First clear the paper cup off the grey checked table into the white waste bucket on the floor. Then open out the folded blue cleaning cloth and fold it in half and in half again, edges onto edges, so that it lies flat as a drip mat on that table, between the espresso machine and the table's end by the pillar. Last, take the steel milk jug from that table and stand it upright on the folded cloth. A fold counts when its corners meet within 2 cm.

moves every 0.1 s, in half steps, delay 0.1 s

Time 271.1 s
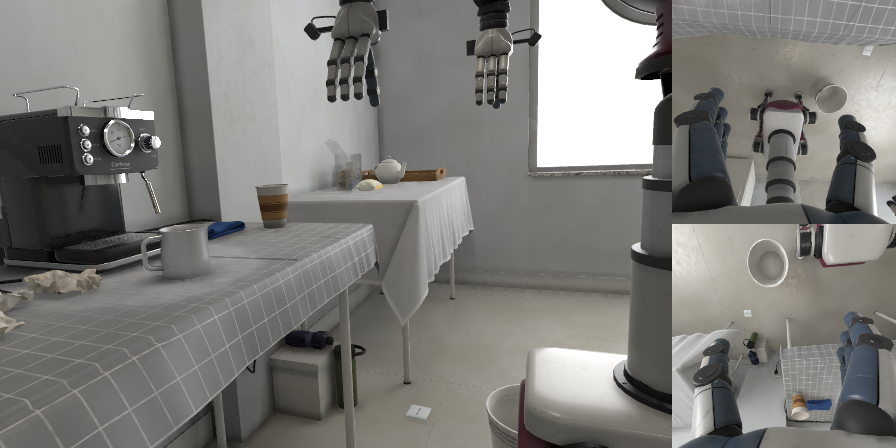C509 R590476520500600500461500408126t500425645i523574647m500574647r477574647e656389554 L513476462500600500539500592126t500576645i523426647m500426647r477426647e525391387

hold
R483492506501500502500 L496496484501500502500
R459482515502500506500 L490488461501500504500
R433472522505500509500 L485480440502500506500
R418466525507500512500 L481476428503500508500
R411462530507500514500e455476487 L479474425503500508500
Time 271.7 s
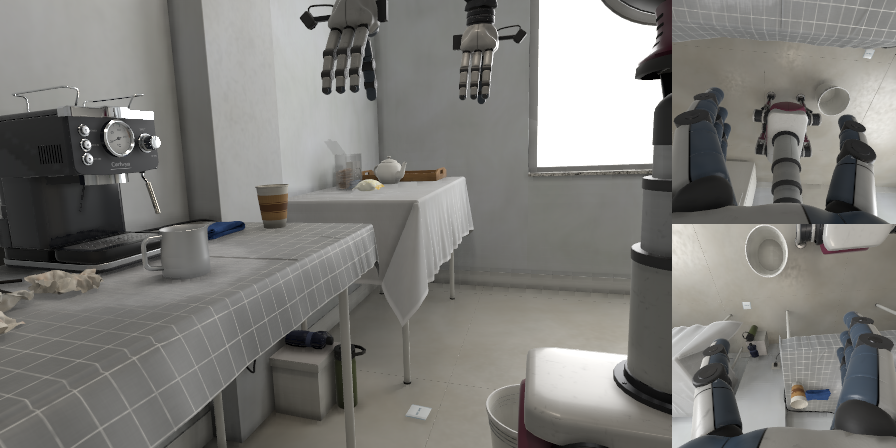C509 R580471524496600502461500408126t500425645i523574647m500574647r477574647e651385553 L510473453497600501539500592126t500576645i523426647m500426647r477426647e524388380

R409462531507500514500e455482488 L480474420503500508500
R410462533507500514500 L481474418503500508500
R409460531507500514500 L479474418503500509500
R409460531507500514500 L479474418503500508500
R409462531507500514500 L479474418503500508500
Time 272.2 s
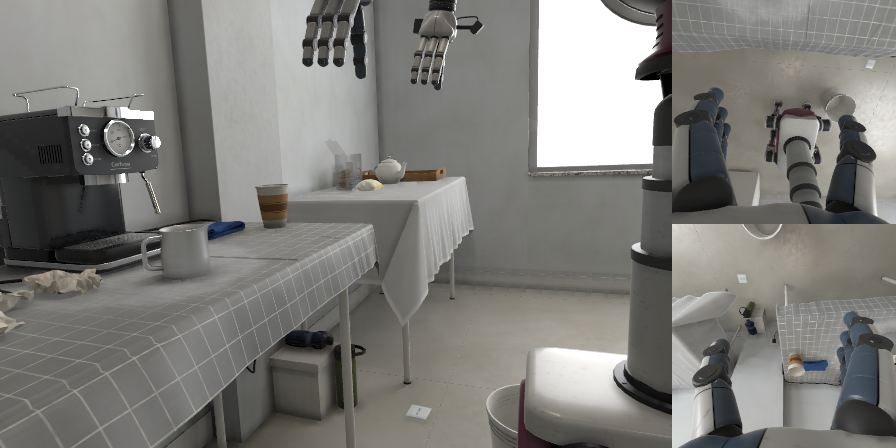C509 R555461532484598508461501408126t500425645i523574647m500574647r477574647e639379548 L505466432488599505539500592126t500576645i523426647m500426647r477426647e526383357

R408462533506500517500e453494487 L479474418503500508500
R408462533508500516500e454498489 L479474418503500508500
R410462533508500516500e452498485 L480474420502500510500
R409462531507500514500e449500482 L479474418502500510500
R410462533507500514500 L479474418503500508500
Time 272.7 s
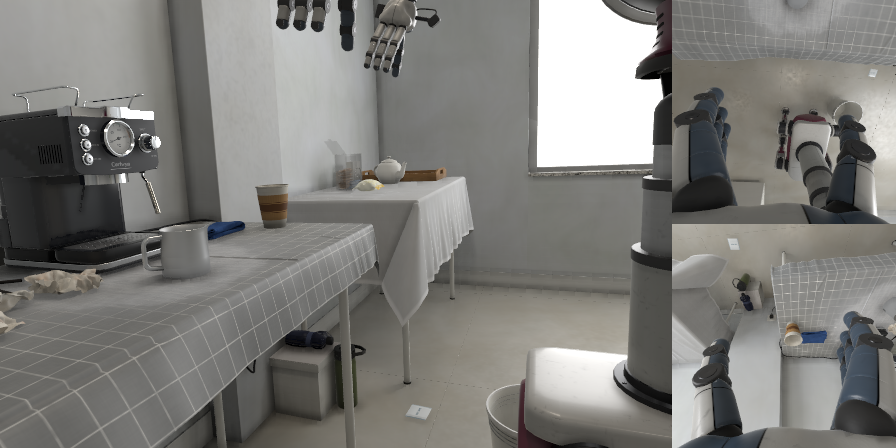C509 R531451541472595514461502408126t500425645i523574647m500574647r477574647e625377544 L499459410481598508539500592126t500576645i523426647m500426647r477426647e533383333

R410462533508500516500 L479474418503500508500
R410462533508500516500 L479476418501498508500
R410462533507500514500 L480474420501498508500
R408462533507500514500 L478474421503500508500
R408462533508500516500e441522477 L479476425503500508500
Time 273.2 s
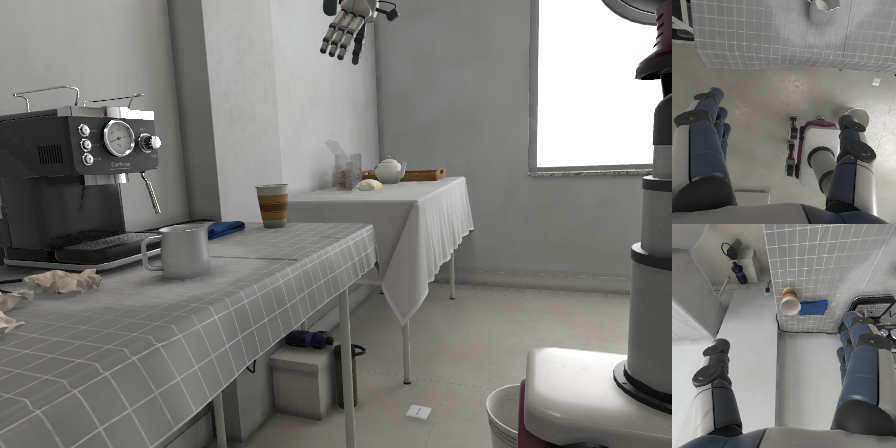C509 R507441549461590519461502408126t500425645i523574647m500574647r477574647e610378538 L494452388473596511539500592126t500576645i523426647m500426647r477426647e543390312

R421466528507500514500e446524479 L483480434503500508500
R437474525506500511500e455522480 L487482445500500506500
R459484517505500509500 L492488465499500504500
R484492508
L499500498
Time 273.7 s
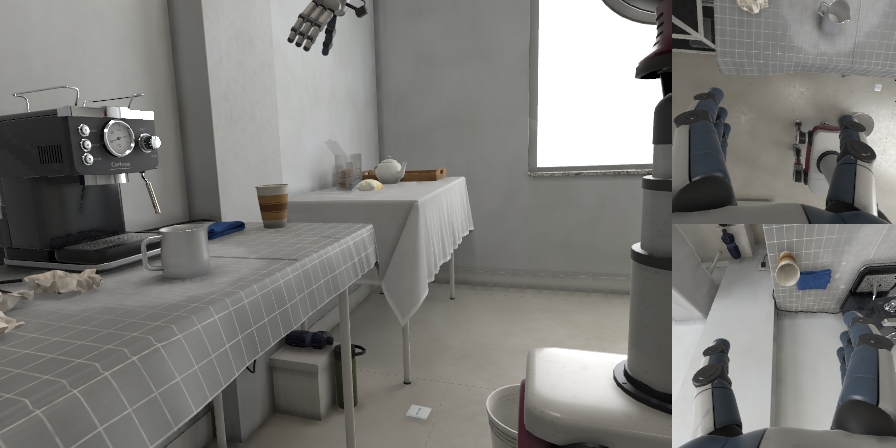C509 R490434554453585522461503408126t500425645i523574647m500574647r477574647e597384533 L490448374468594514539500592126t500576645i523426647m500426647r477426647e551400300

hold
hold
R500500500
L500500500
R498508501e496502495 L500506500e500506500
R498518501e495504491 L500516500e498514501
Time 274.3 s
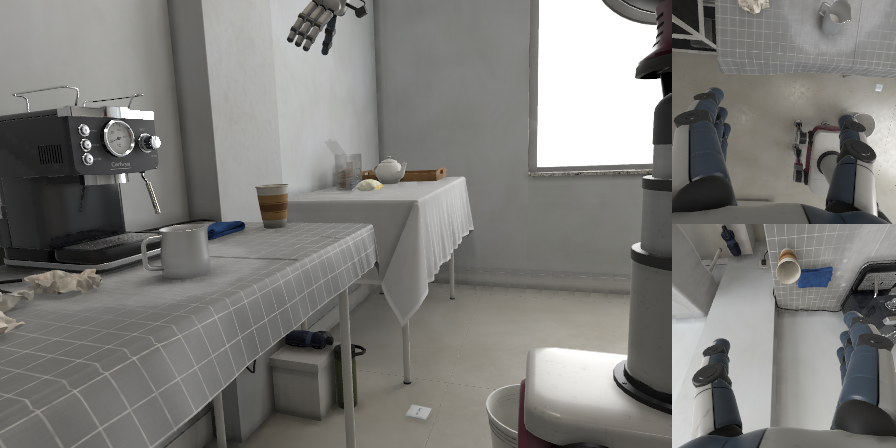C509 R490434555452585523461503408126t500425645i523574647m500574647r477574647e597384533 L490448374468594513539500592126t500576645i523426647m500426647r477426647e551400300

R498528501499500498500e495512491 L498528501e496526501
R498538501e494518494 L498536501e494538500
R498548501e494522496 L498546501499498498500e491546499
R498556501e493524498 L498554501e491550499
R498556501e494528500 L498552501499500498500e491554499
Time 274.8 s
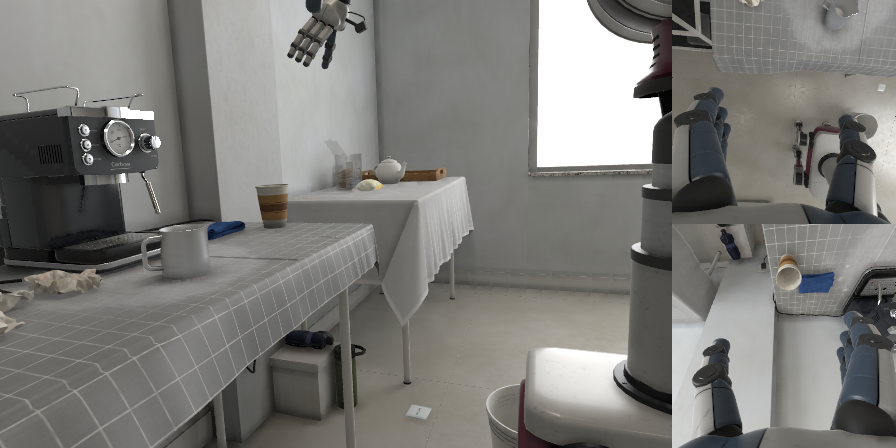C509 R490443555453585523461503408126t500425645i523574647m500574647r477574647e595387531 L490456375469594513539500592126t500576645i523426647m500426647r477426647e550408300

R498552501499500498500e492530503 L498548501e489560498
R498546501e493530505 L498546501e489562498
R498550501e494530506 L498550501e487566498
R498552501e492530507 L498550501499500498500e484568497
R498550501499500498500e492528507 L498548501e482572498
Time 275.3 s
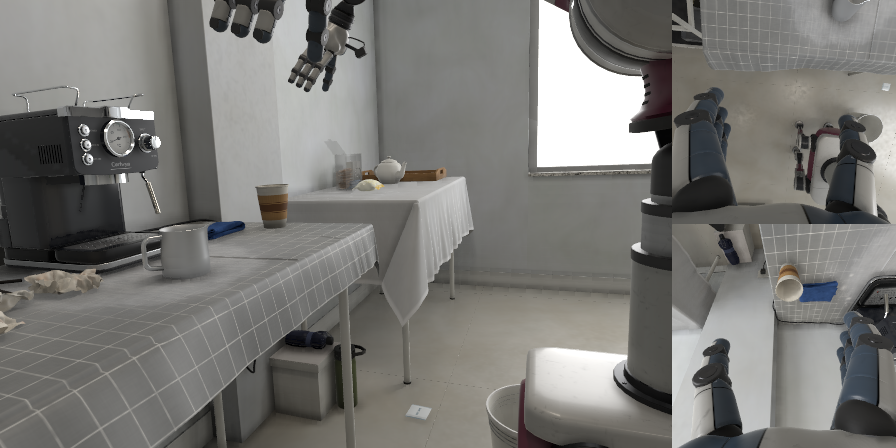C509 R489459555453586522461503408126t500425645i523574647m500574647r477574647e594395532 L489471375470594513539500592126t500576645i523426647m500426647r477426647e547424299

R498548501e492526507 L498546501e482570498
R498540501e494524506 L500540500e485564499
R500542500e495524508 L501542502e483568500
R501544502e495526508 L501544502e481572500
R498544501e495526508 L498546501499500498500e479576501
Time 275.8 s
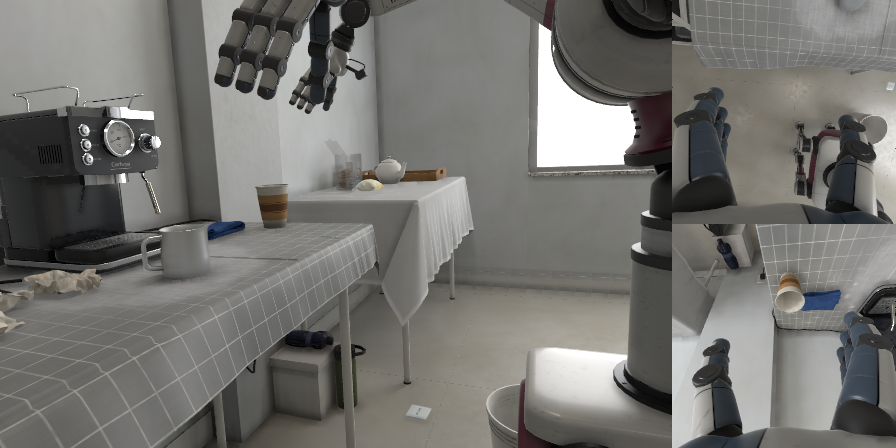C509 R489470555454586522461503408126t500425645i523574647m500574647r477574647e592401534 L489481375470595513539500592126t500576645i523426647m500426647r477426647e543443299

R500544500499500498500e494528506 L500542500e480578503
R501552497499500496500e495540523 L500546500e480580503
R502552493e503566556 L500544500e482576502
R501544496e511588579 L500542500e484572504
R501534504501500502500e512596581 L500540500e484568504
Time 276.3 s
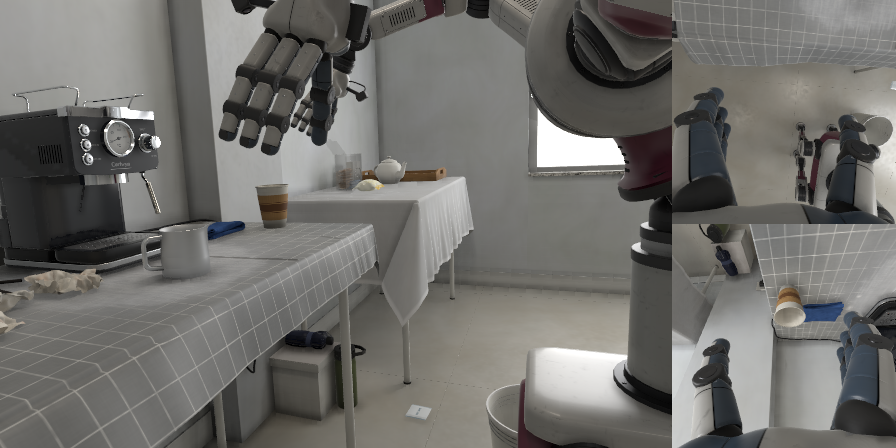C509 R489484554455587522461503408126t500425645i523574647m500574647r477574647e592412540 L489494375471595512539500592126t500576645i523426647m500426647r477426647e538463299

R501534504e507600574 L502542499e486566503
R501532502501500502500e502596563 L502540499500500500500e488562502
R501532502e498592554 L502536499e491558503
R503530501501500502500e497586546 L502534499501500502500e492554503
R502526499501502502500e496578537 L501530497e492550503
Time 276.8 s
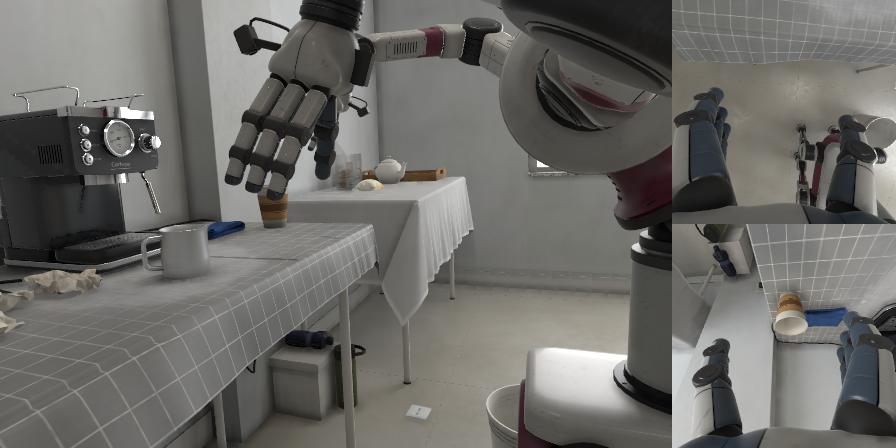C509 R489492555454586522461503408126t500425645i523574647m500574647r477574647e593437559 L489504375470595513539500592126t500576645i523426647m500426647r477426647e534480300

R502516499501500502500e496568529 L502522499501500502500e489546504
R502506499501500502500e499544520 L502512499e492530503
R504496499501500502500e501518508 L502502499
R503492497
L502502499500500500500
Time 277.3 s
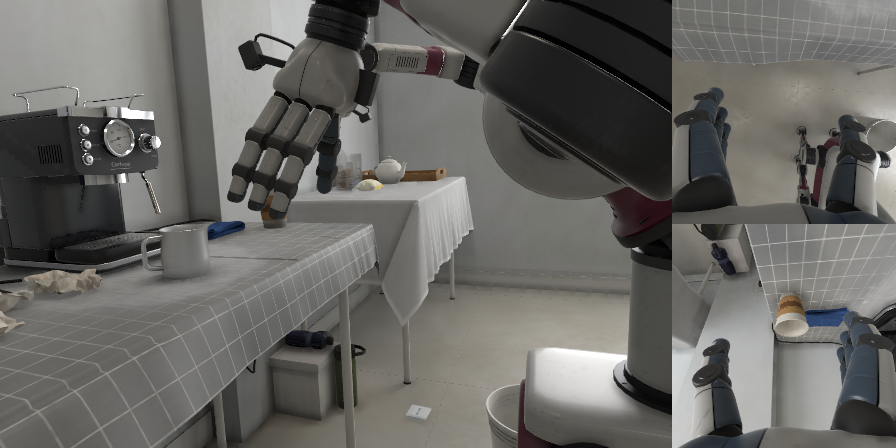C509 R490494555452585523461503408126t500425645i523574647m500574647r477574647e593451566 L490508374468594513538500592126t500576645i523426647m500426647r477426647e533490301

hold
hold
R472508510498500494500t500505500i500495500m500495500r500495500e464512496
R440516522494500489500t500510500e429528492
R413526529490500484500t500504500e403536478
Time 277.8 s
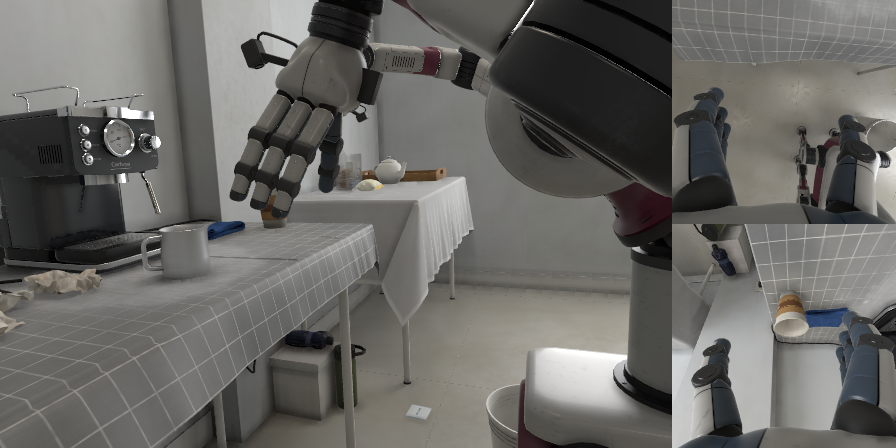C509 R486495556454586522461503408126t500427645i523571647m500571647r477571647e591452565 L490508374468594513538500592126t500576645i523426647m500426647r477426647e533490300

R403524533490500484500t500503500i500496500m500496500r500496500e390528461
R401524533490500484500t500501500i500496500m500496500r500496500e384522444
R409526531493500486500t500503500i500496500m500496500r500496500e386526433
R438542522496500489500t500501500i500501500m500501500r500501500e420532450
R468548512499500496500t500504501i500498500m500498500r500498500e465526481
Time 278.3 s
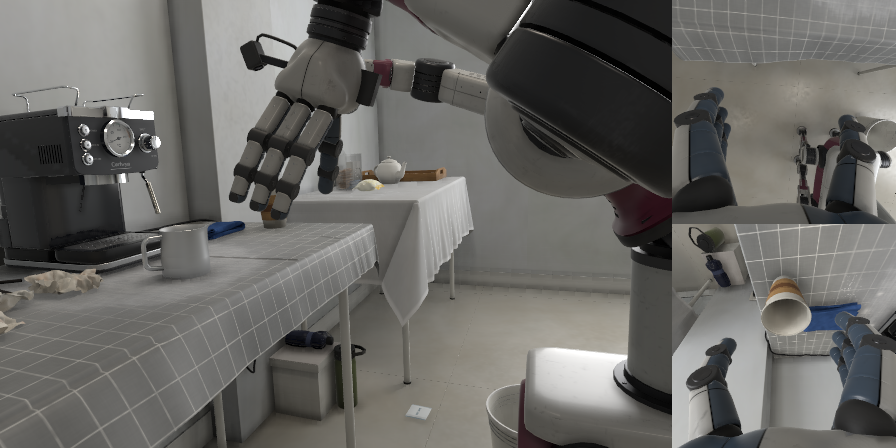C509 R463502564468594513461500408113t500433646i523564647m500564647r477564647e562459554 L490508374468594513538500592126t500576645i523426647m500426647r477426647e533490301

R491532505t500500499i500499499m500499499r500499499
Rt500504500i500498500m500498500r500498500
Rt500500499
R500500500
R500502500
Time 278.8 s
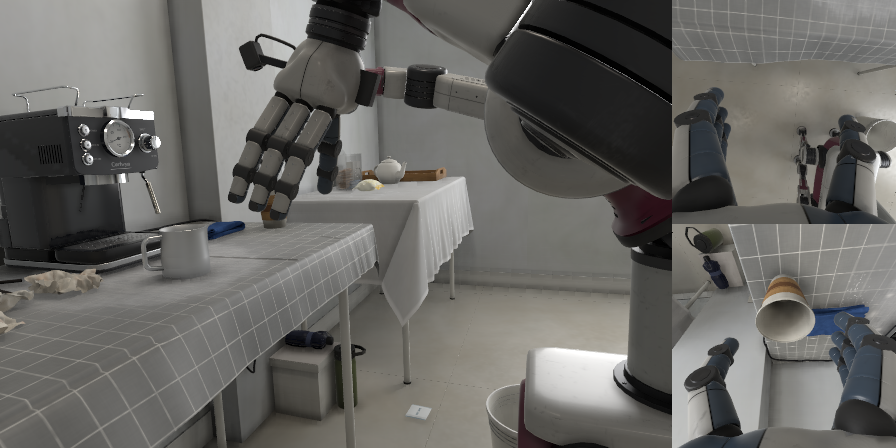C509 R461507565469594513461500408110t500436646i523564647m500564647r477564647e557463551 L490508374468594513538500592126t500576645i523426647m500426647r477426647e533490300

R496524501
R492550503
R489568504
R489568504
R489564504
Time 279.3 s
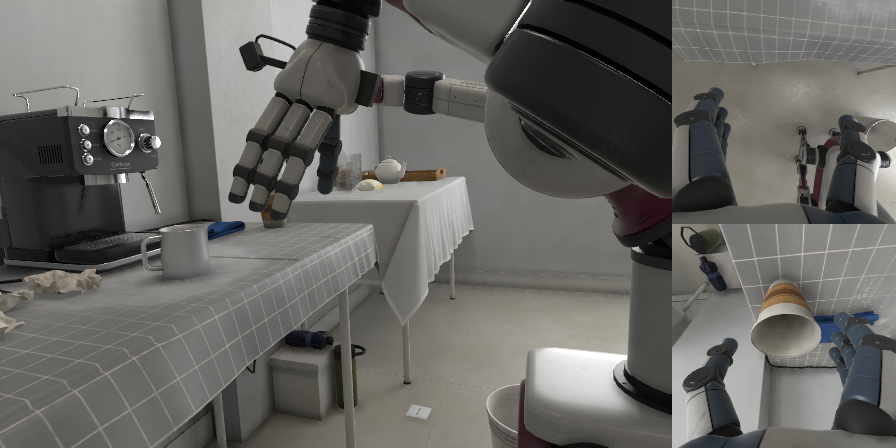C509 R459518565469594513461500408111t500435645i523564647m500564647r477564647e557466552 L490508374468594513538500592126t500576645i523426647m500426647r477426647e533490300

R491556503
R494536502
R498514501
hold
hold
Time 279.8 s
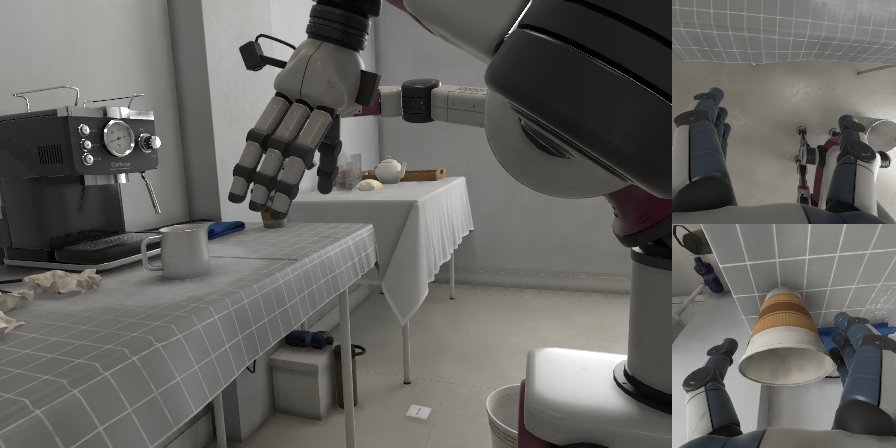C509 R457527566469594513461500408111t500435645i523564647m500564647r477564647e555471552 L490508374468594513538500592126t500576645i523426647m500426647r477426647e533490300

Rt500503500i500498500m500498500r500498500
Rt500505500i500496500m500496500r500496500
hold
Rt500503500i500496500m500496500r500496500
Rt500502500i500496500m500496500r500496500
Rt500502500i500496500m500496500r500496500
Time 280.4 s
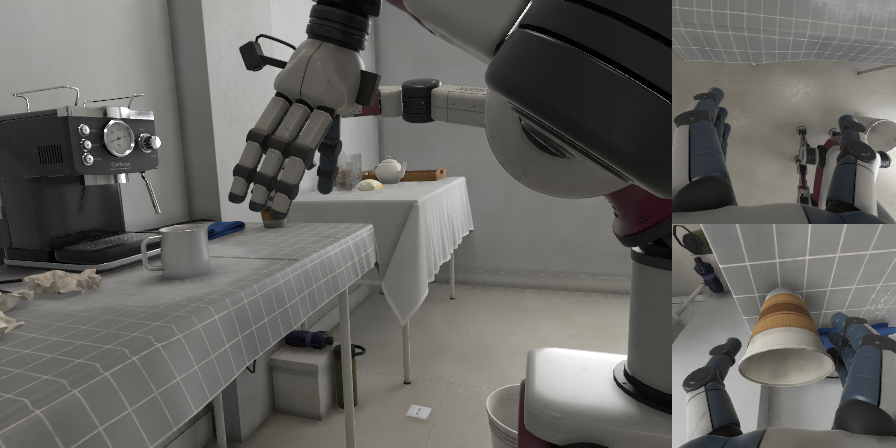C509 R457527566469594513461500408102t500439645i523559647m500559647r477559647e555471552 L490508374468594513538500592126t500576645i523426647m500426647r477426647e533490300

Rt500502500i500496500m500496500r500496500
Rt500503500i500496500m500496500r500496500
Rt500503500i500496500m500496500r500496500
Rt500503500i500496500m500496500r500496500
Rt500503500i500496500m500496500r500496500
Rt500504500i500495500m500495500r500495500
Rt500504500i500495500m500495500r500495500
Rt500504500i500495500m500495500r500495500
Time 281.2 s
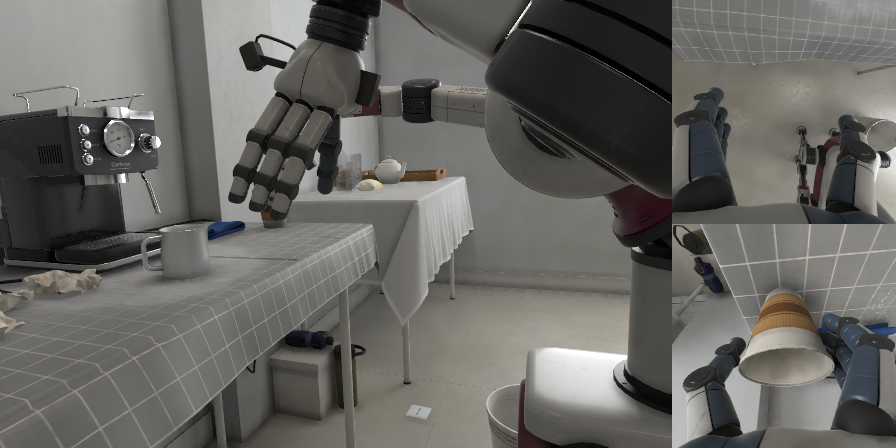C509 R457527566469594513461500408087t500445645i523550647m500550647r477550647e555471552 L490508374468594513538500592126t500576645i523426647m500426647r477426647e533490300

Rt500504500i500495500m500495500r500495500
Rt500504500i500495500m500495500r500495500
Rt500504500i500495500m500495500r500495500
Rt500505500i500495500m500495500r500495500
Rt500499500i500495500m500501500r500495500
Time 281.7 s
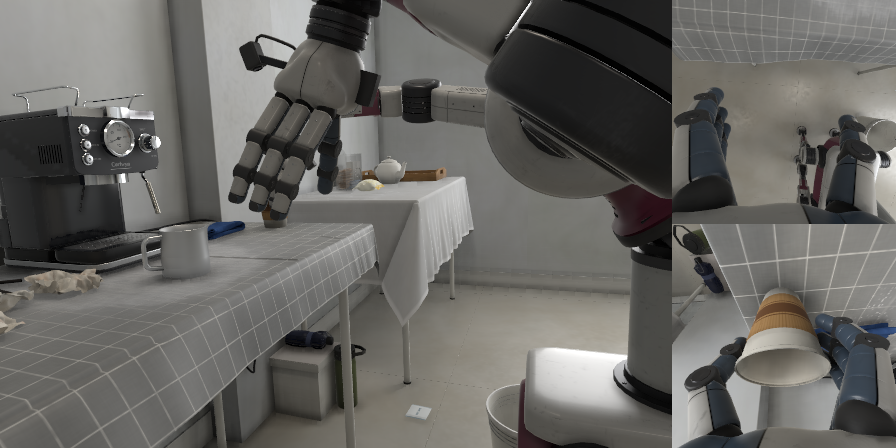C509 R457527566469594513461500408077t500449645i523543647m500544647r477543647e555471552 L490508374468594513538500592126t500576645i523426647m500426647r477426647e533490300

Rt500499500i500495500r500495500
Ri500495500r500499500
Ri500495500
Ri500495500r500501500
Rt500503500i500499500r500499500
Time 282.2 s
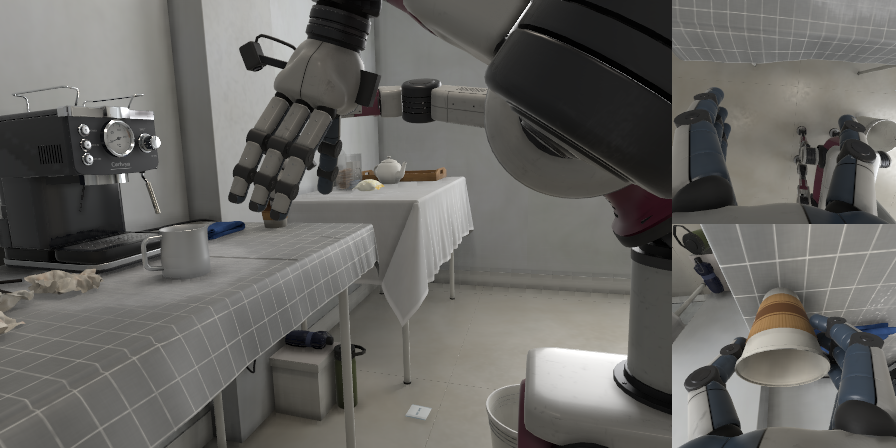C509 R457527566469594513461500408078t500449645i523537647m500545647r477540647e555471552 L490508374468594513538500592126t500576645i523426647m500426647r477426647e533490300

Rt500507500i500499500m500498500r500498500
Rt500511500i500497500m500496500r500496500
Rt500511500i500495499m500495500r500495499
Ri500494499r500494499
R500500500t500509500i500492499m500494500r500492500
Rr500493500
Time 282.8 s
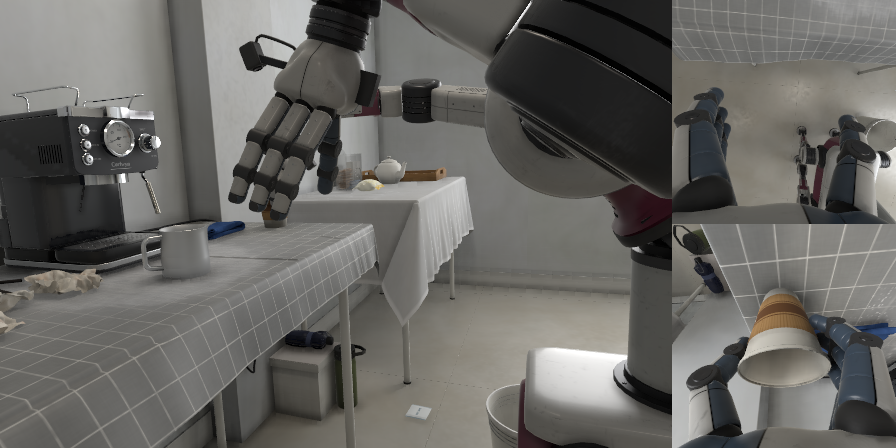C509 R457527566469594513461500408071t500454645i523535647m500542647r477538647e555471552 L490508374468594513538500592126t500576645i523426647m500426647r477426647e533490300

hold
R500496500i500494499
R504472499
R511444496e510478503
R536434493499500498500e532468518
R563444492t500509499i500493499m500495499r500493499e556466537
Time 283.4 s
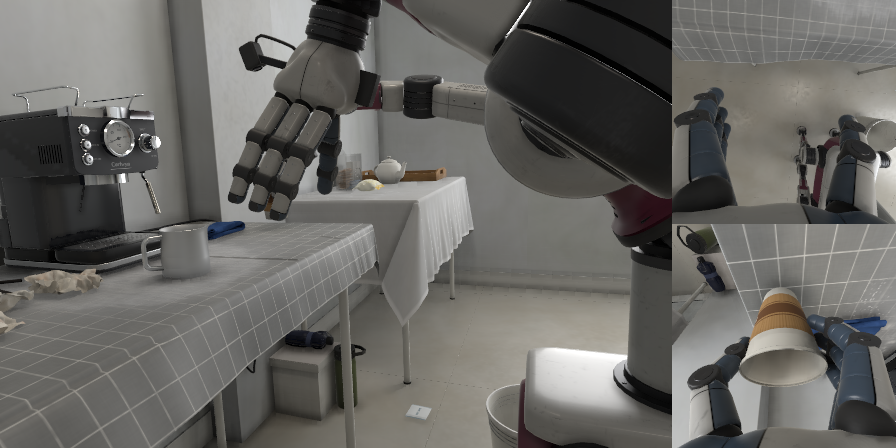C509 R458522566468594513461500408068t500455645i523534647m500541647r477537647e556469552 L490508374468594513538500592126t500576645i523426647m500426647r477426647e533490300

R588468490499500496500e578472551
R604488488501500496500e590482555
R612502487500500494500
R613506489498500494500
R613504489498500494500e593504539
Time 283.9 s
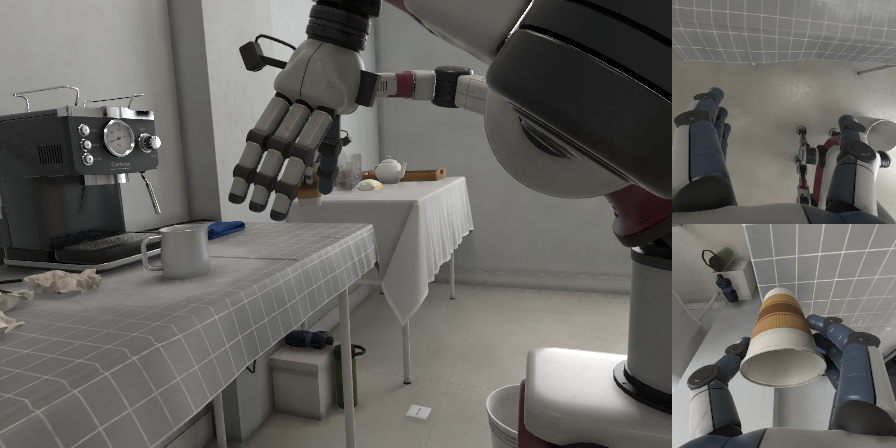C509 R481514563471595514461502408066t500456645i523533647m500540646r477536647e577463564 L490508374468594513539500592126t500576645i523426647m500426647r477426647e533490300

R614504486497500492500e588524536 L500500500
R614504486e587542535
R615506488498500494500e587544528
R615504488499502492500e587544522
R614506486e584542514
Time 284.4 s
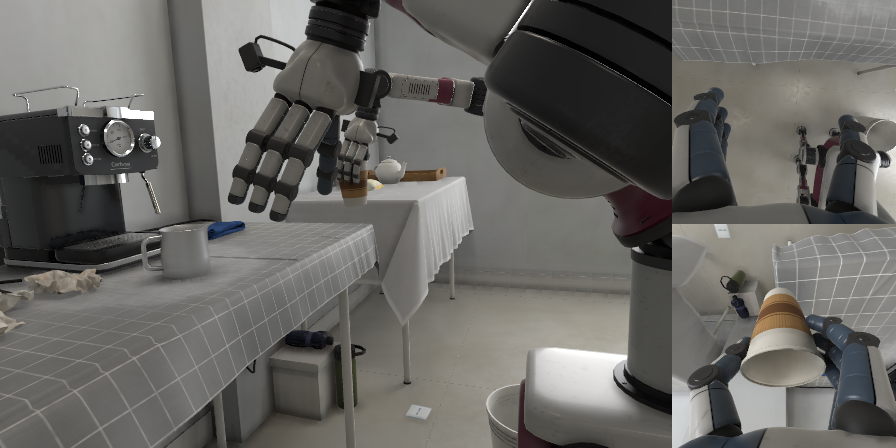C509 R514515559474596514461503408065t500456645i523532646m500539646r477535647e602469574 L490508374468594513539500592126t500576645i523426647m500426647r477426647e533490300

R610516488497500492500
R607530491497500491500
R599548492495500491500
R591566493494500489500
R575584494492500490500
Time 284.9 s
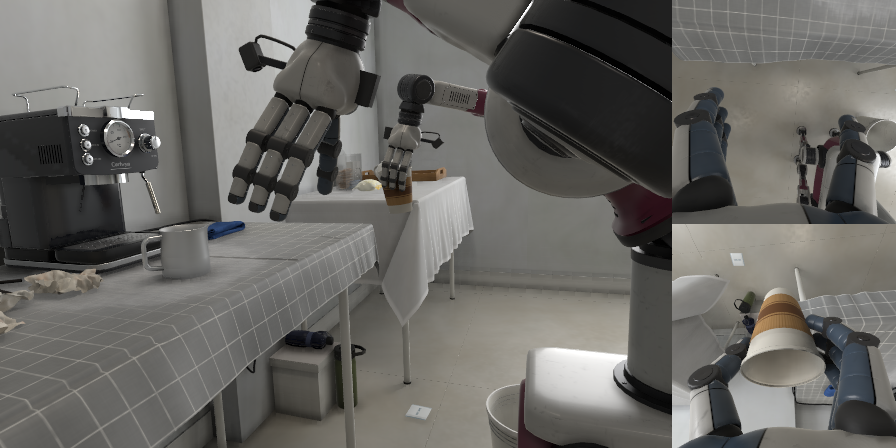C509 R539521557479597512461503408065t500456645i523532646m500539646r477535647e625480576 L490508374468594513539500592126t500576645i523426647m500426647r477426647e533490300

R560596495492500490500
R548602498492500490500
R540604500490500491500
R537606502490500491500
R537606502493500492500
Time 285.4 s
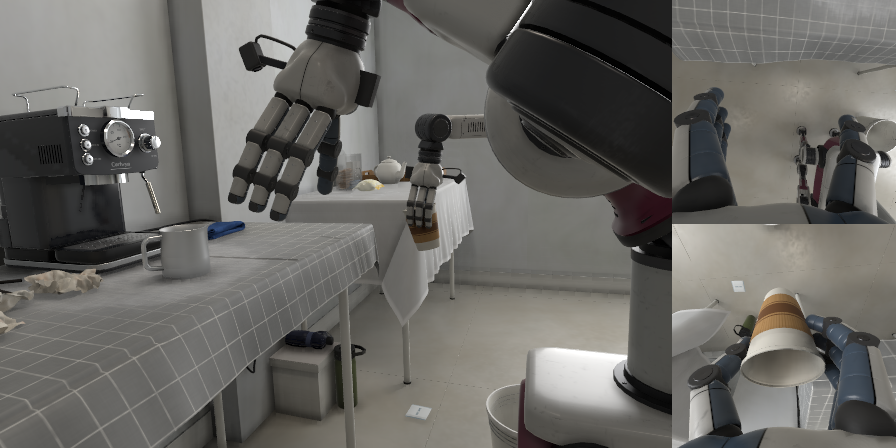C509 R556549556488599505461500408065t500456645i523532646m500539646r477535647e639489573 L490508374468594513538500592126t500576645i523426647m500426647r477426647e533490300

R538606499493500492500
R538606499491500493500
R540604498491498493500
R542602498494500494500
R547600494494500494500
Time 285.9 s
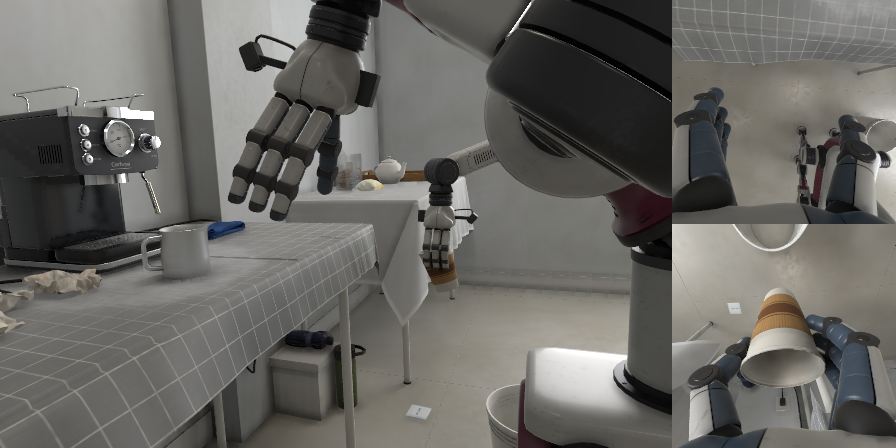C509 R566577556496600497462496408065t500456645i523532646m500539646r477535647e642492572 L490508374468594513538500592126t500576645i523426647m500426647r477426647e533490300

R550600491492500495500
R555596487492500496500
R560592483494500496500
R565588479495500498500
R570584477495500498500
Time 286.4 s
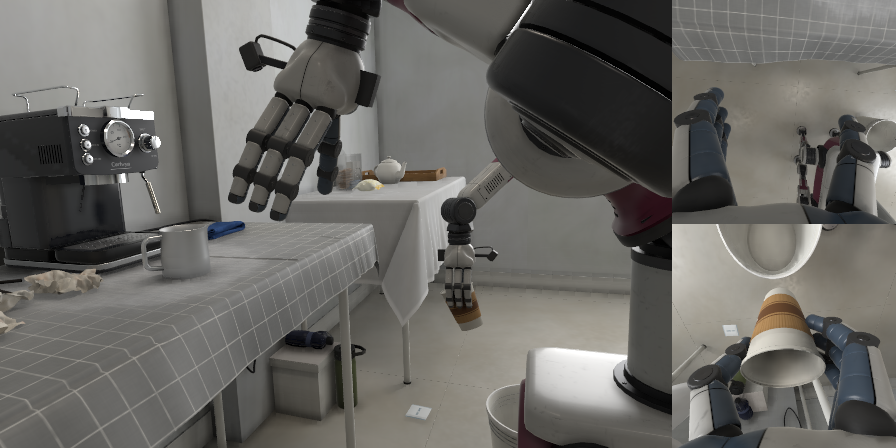C509 R580603552501600491461492408065t500456645i523532646m500539646r477535647e640494573 L490508374468594513538500592126t500576645i523426647m500426647r477426647e533490300

R575580471495500498500
R576576468495500498500
R578572468496500499500
R579570465496500499500
R581568465496500499500e479532501
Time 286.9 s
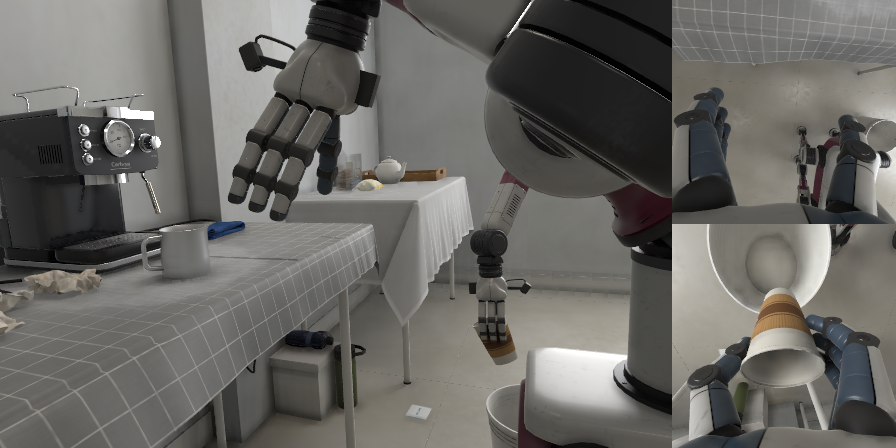C509 R600624545502599487461488409065t500456645i523532646m500539646r477535647e636498574 L490508374468594513538500592126t500576645i523426647m500426647r477426647e533490300

R581568465496500499500
R569558469496500499500
R553544475496500501500
R531524487498500501500
R511508496
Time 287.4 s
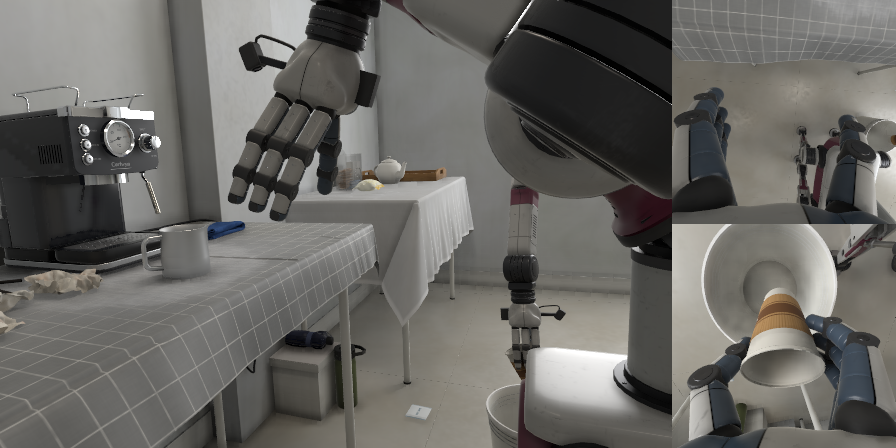C509 R618639537502598483461485409065t500456645i523532646m500539646r477535647e631507573 L490508374468594513538500592126t500576645i523426647m500426647r477426647e533490300

hold
hold
R503528501
R505558502
R507578502e481566483
R506582500e491572476
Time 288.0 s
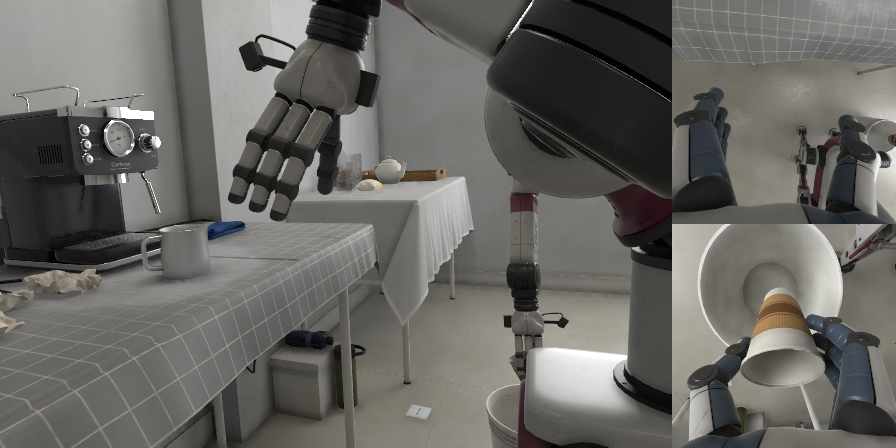C509 R619645537502598483461485409065t500456645i523532646m500539646r477535647e628513572 L490508374468594513538500592126t500576645i523426647m500426647r477426647e533490300

R508582499e496572472
R507582502e495572468
R507584502e493572462
R507584502e489572457
R507584502e481572454
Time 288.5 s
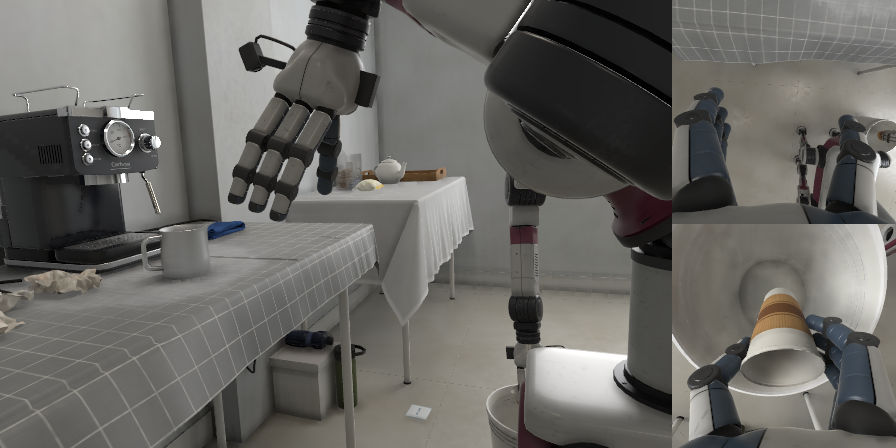C509 R621667537502598482461485409065t500456645i523532646m500539646r477535647e625533564 L490508374468594513538500592126t500576645i523426647m500426647r477426647e533490300

R507582502e469572450
R507572502
R505556502
R503532501
hold
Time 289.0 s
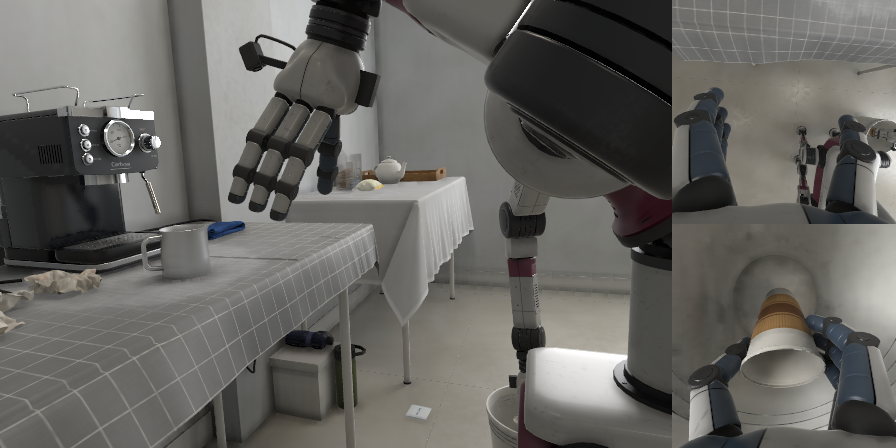C509 R623687537502598482461485409065t500456645i523532646m500539646r477535647e618550552 L490508374468594513538500592126t500576645i523426647m500426647r477426647e533490301

hold
hold
Ri500496499m500498500r500496499
Rt500502502i500503501m500503502r500503501
Rt500489504i500524504m500512503r500523503
Rt500477503i500553494m500527502r500554492
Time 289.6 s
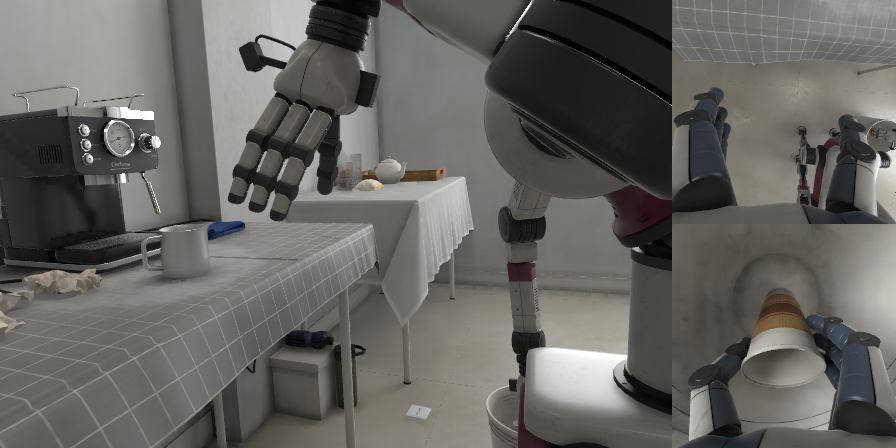C509 R623688537502598483461485409067t500456645i523535647m500541647r477537647e617552550 L490508374468594513538500592126t500576645i523426647m500426647r477426647e533490301

Rt500471499i500557487m500529499r500555487
Rt500477497i500541484m500519498r500543481
Rt500488497i500518490m500511497
Rt500494498i500511491r500510492
Rt500495499i500509493r500505496
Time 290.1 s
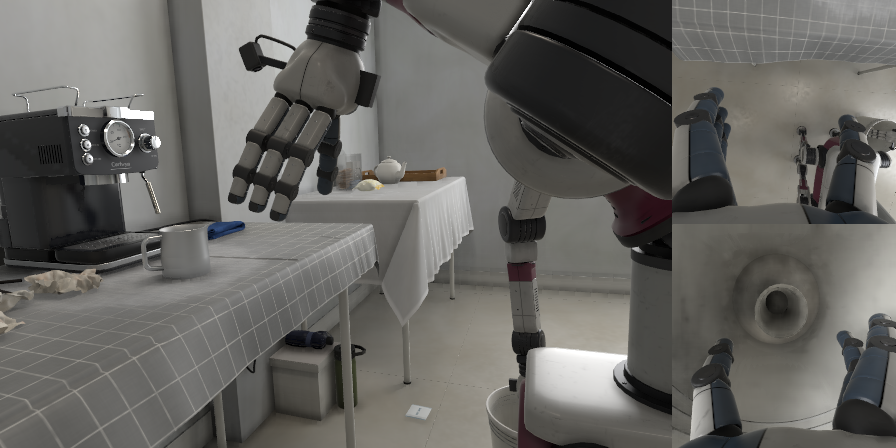C509 R623688537502598483461485409125t500428646i523595636m500571647r477599632e617552550 L490508374468594513538500592126t500576645i523426647m500426647r477426647e533490301

Rt500497499
Rm500501500
hold
hold
E496494
E483474
